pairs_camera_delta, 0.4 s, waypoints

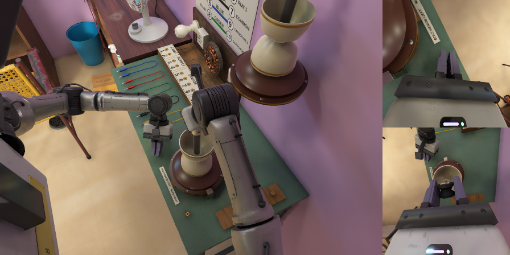R 17 -22 671, -17 12 98, 90 -38 20, 31. L -125 86 942, -11 97 23, -98 -14 12, 5. Base. Camera 866, -2 -56 -83

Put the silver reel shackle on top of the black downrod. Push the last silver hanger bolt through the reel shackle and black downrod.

R: position x=-2 y=+6 z=+4 rotation rx=+0.5 ry=-0.7 rz=-0.1 grip=-31 | L: position x=-2 y=+1 z=+0 rotation rx=+0.0 ry=-0.1 rz=+0.0 grip=-5 | base forward=+0 left=+0 turn_left=+0.0
